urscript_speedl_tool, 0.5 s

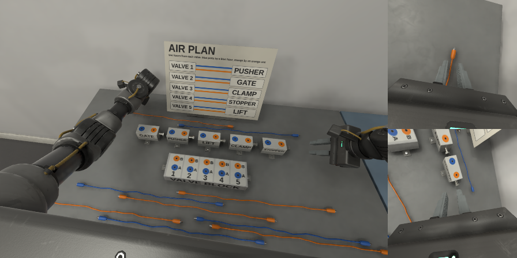R 400 508 295, -22 86 45, 21 -41 89, 22. L -301 623 591, -56 82 10, 18 0 98, 22. Base. Camera 671, 0 81 59, 100 0 0

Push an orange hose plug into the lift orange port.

speedl(in_tool([0.000, 0.000, 0.000, 0.00, 0.00, 0.00]), a=5) # right
rq_move(204) # right
speedl(in_tool([0.029, 0.001, 0.042, 0.01, 0.00, -0.01]), a=5) # left
rq_move(204) # left
set_base([0.000, 0.000, 0.000])
